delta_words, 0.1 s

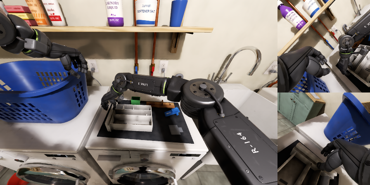R -161 381 366, 0 100 0, -100 0 6, 28, tips 12 19 104, 18 59 106, 3 59 105, -10 60 102, -23 62 91. L -211 144 315, 7 98 18, -32 19 -93, 18, tips 13 -24 105, 18 -55 105, 4 -55 105, -10 -55 102, -23 -57 91. Base. Camera 481, 0 59 80, 100 0 0

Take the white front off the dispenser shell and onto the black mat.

R down 16 close 1t500500500i500500500m501500501r500500501l500500500 L right 0 open 1t501500500i501500500m500500500 B500500500
